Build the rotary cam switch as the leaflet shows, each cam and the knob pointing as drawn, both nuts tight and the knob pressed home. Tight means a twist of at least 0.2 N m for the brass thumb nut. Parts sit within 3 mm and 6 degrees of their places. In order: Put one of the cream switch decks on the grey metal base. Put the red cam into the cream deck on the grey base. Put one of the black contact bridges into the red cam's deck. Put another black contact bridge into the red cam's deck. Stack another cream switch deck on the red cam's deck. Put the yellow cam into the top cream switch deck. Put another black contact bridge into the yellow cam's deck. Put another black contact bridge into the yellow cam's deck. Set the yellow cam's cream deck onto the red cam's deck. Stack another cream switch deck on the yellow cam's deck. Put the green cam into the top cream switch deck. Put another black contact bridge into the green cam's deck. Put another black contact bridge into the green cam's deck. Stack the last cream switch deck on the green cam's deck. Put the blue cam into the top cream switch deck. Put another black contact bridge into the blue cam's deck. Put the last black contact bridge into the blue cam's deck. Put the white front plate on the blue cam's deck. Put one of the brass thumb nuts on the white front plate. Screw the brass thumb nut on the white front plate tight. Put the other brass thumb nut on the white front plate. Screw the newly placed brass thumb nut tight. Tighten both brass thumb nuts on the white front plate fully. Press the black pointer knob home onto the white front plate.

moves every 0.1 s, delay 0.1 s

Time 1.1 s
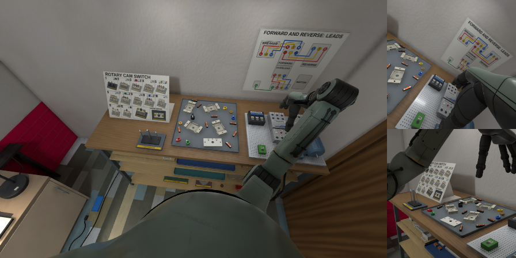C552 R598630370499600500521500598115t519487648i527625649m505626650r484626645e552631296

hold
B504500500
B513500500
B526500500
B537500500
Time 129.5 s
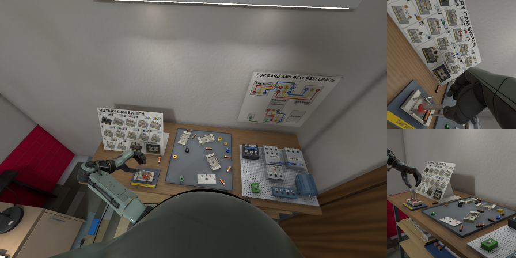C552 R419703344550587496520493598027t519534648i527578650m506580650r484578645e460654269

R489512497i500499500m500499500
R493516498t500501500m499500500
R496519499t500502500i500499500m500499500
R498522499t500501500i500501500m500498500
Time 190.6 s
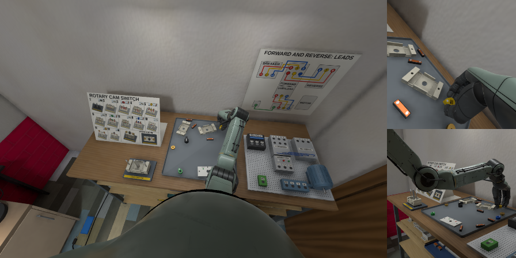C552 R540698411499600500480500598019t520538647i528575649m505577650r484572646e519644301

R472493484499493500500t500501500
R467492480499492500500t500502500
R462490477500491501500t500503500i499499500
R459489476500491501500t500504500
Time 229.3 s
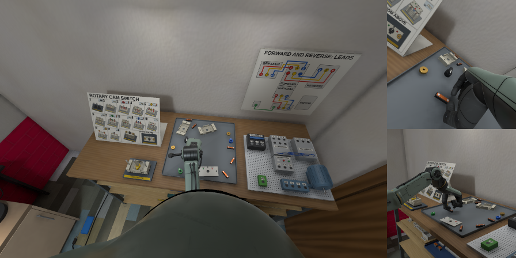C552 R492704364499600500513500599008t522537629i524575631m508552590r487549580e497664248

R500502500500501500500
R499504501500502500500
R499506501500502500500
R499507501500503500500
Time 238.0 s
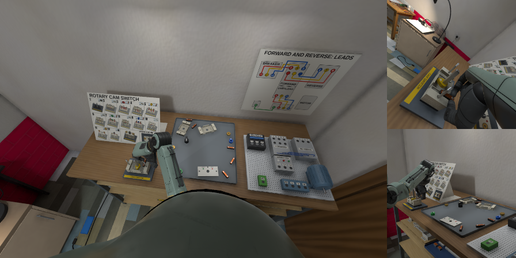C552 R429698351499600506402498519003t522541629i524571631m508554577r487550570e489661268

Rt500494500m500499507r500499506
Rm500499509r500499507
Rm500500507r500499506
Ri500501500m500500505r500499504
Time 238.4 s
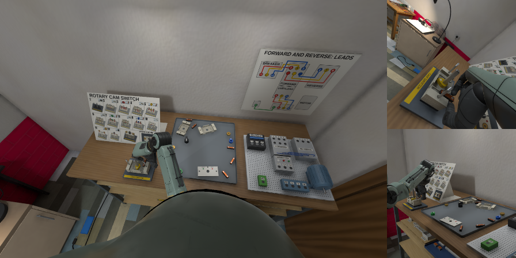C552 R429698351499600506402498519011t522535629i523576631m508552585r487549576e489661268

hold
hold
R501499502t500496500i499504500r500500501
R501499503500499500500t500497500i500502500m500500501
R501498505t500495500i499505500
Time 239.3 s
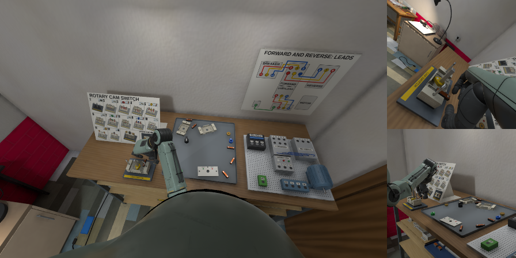C552 R430696354499600504401498516020t522529629i523583631m508552590r487548580e488660273

R513493502498496499500t500498500i500501500
R515494500498496499500t500495500i500504500
R516495499498496500500t500499500i500501500
R516497499498496500500t499496501i499505500
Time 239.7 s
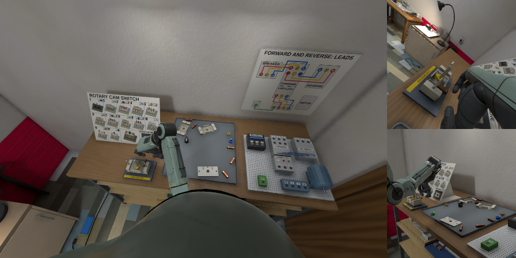C552 R435693355500600501401500510024t522526629i523586631m508552590r487548580e489659275

R514499499498497499500t500499500i500502500
R511500499t499495504i499505503
R507500498499499500500t496493510i498506509
Rt496491515i497508514
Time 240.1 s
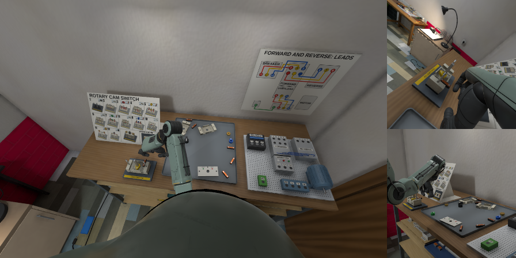C552 R441693354500600499400500506029t522523630i522590631m508552590r487548580e490659276

R501500500t499491514i498509515
Rt503491509i500507509
Rt503493504i500507504
hold
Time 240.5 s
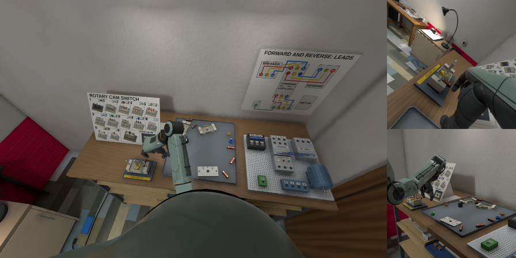C552 R442693354500600499400500505047t519511647i519602649m508552590r487548580e491659276

Rt500497501
hold
Rt498499500
hold
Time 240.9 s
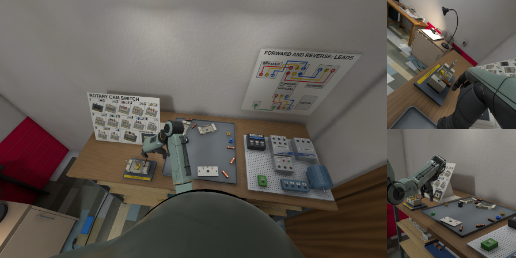C552 R442693354500600499400500505054t521506649i519606650m508552590r487548580e491659277

R500500499t499500500
R500500498
R500499496500500499500
R499500495
R499500495
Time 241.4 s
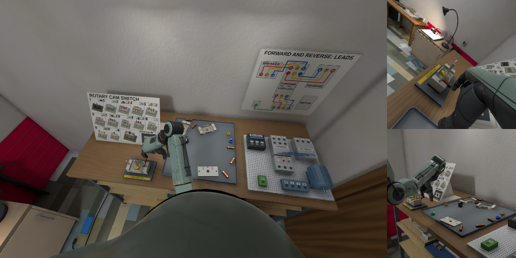C552 R442692353501600499400501505055t519506649i519606650m508552590r487548580e491659275

R500500495
R500499494
R499499494
R499499494
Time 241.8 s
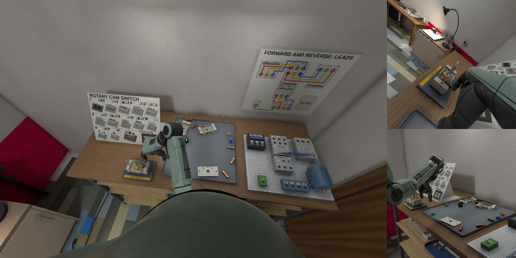C552 R442692351501600499400501505055t519506649i519606650m508552590r487548580e491660274

R499499495
R499500495
R499500495
R500500496
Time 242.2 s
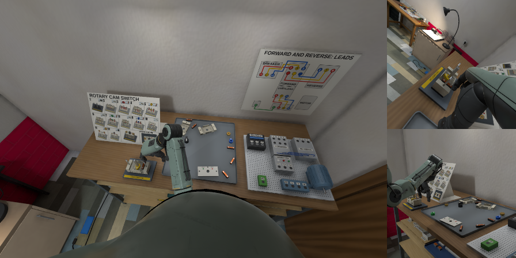C552 R441692349501600499400501505055t519506649i519606650m508552590r487548580e491660272

R500500497
R500500498
hold
R500500499
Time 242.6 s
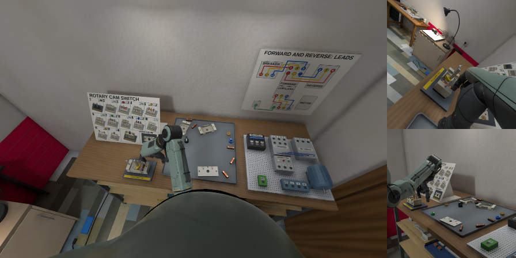C552 R441692347501600499400501505055t519506649i519606650m508552590r487548580e491661271

hold
Ri501500501
hold
hold
hold
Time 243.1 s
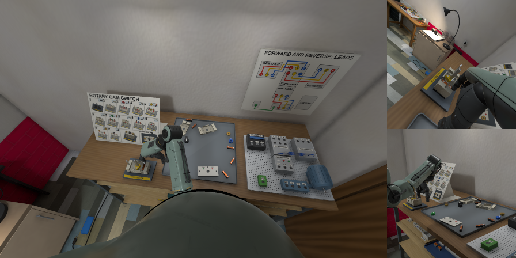C552 R441692347501600499400501505055t519506649i519607650m508552590r487548580e491661271

hold
R501497504
R502494508
R504492510500501500500i500500499
R508492510500503500500
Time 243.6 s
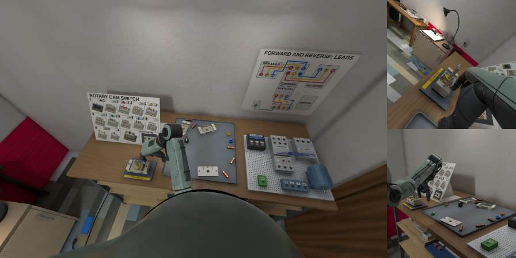C552 R442691349501600499400501505055t519506649i520607651m508552590r487548580e491660273

R514491508500507500500
R520491506500511500500
R525492505500514500500
R528493505500517500500t500502500i500498500
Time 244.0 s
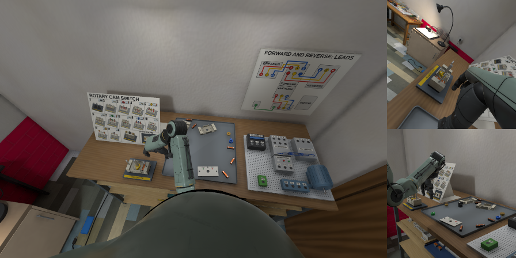C552 R448687352500600498401501515055t519506649i520607650m508552590r487548580e493660273

R527496501500518500500t500504500i500495500m500500499r500500499
R524499497500518500500t500501500i500497500m499500500r499500500
R522502494500519499500t500502500i500497500r500500501
R521502494500519499500i500498499r500500501
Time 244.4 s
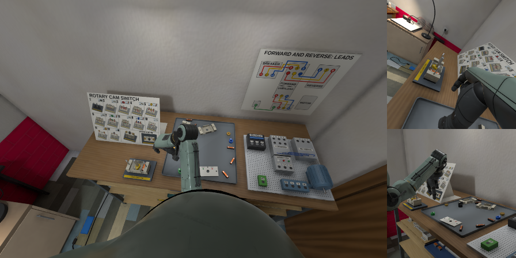C552 R459685353499600498409500541051t520508649i520603650m508552589r486548579e496662266

R521502494500518500500t500503499i500498500
R522502494500518500500t500504500i500495499m501500499r500500499
R522503494500519499500t500501500i500498497m501500500
R522503494500518499500t500502497i500496491
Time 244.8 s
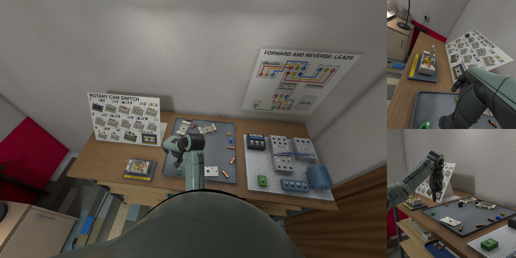C552 R469686350498600498425500566047t520511648i520600649m507552589r486548580e497664256

R521503494500518499500t501505490i500498491
R521503494501519499500t502510483i501496490
R521503493501518499500t502509484i502494489
R522502493500518499500t501509490
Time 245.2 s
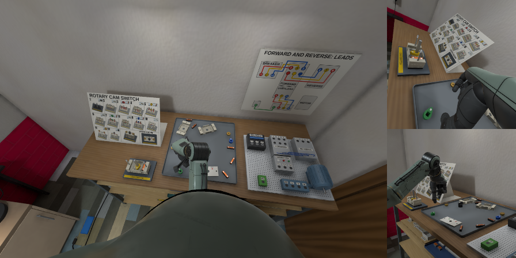C552 R480687347498600499450500586034t521520636i521594637m508552589r486548579e497664243

R522502494500519499500t500509496i501493496
R522502494500519500500t500510498i501492499
R522502493500518500500t500507499i501490500
R522503493500518499500i501490500
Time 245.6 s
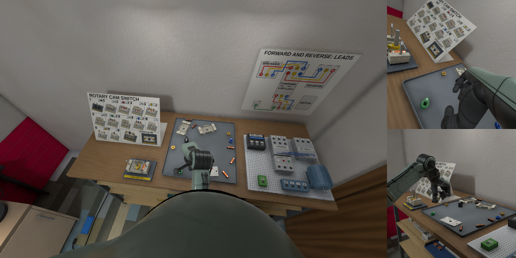C552 R491688345498600500476500597019t522531629i522584631m508552589r486548579e497664236

R521503493500518499500t501504500i501495500
R521502494500519499500t500502500i500499499
R521502494500519499500t500498500i500497499m500500499r500500499
R521503494499518499500i500498500m499500500r500500501
